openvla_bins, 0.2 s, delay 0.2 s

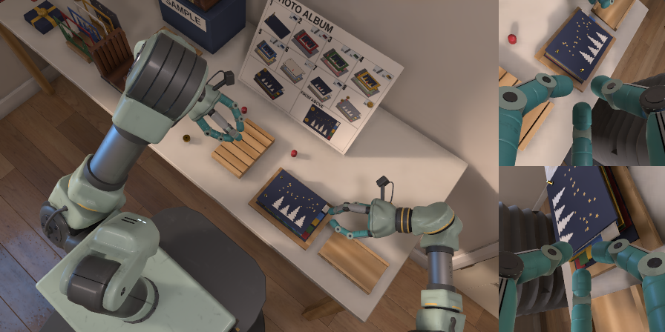R 222 126 972, -86 -1 52, 43 55 71, 20, tips 0 -18 147, 16 9 146, -16 9 147. L -34 -77 881, 65 60 48, 28 40 -87, 19, tips 0 18 147, 15 -9 147, -15 -9 147. Base. Camera 1802, 2 -42 -91

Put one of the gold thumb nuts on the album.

142 124 127 130 142 107 45 128 126 128 129 128 128 127 128 128 128 128 128 128 128 128 35 128 128 128 128 128 128 128 128 128 128 128 128
